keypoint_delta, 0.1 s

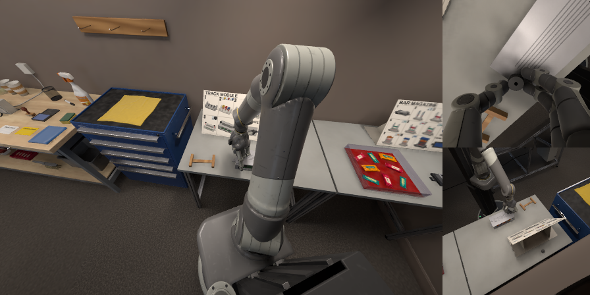R 96 705 523, 0 100 0, 45 0 -89, 24, tips 0 -25 176, 30 17 176, 0 22 177, -30 94 176. Base. Camera 788, 0 78 63, 100 0 0

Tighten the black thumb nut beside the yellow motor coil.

R504500497477500493523500507t500494500i500509501m500505500r500515492 B500500500
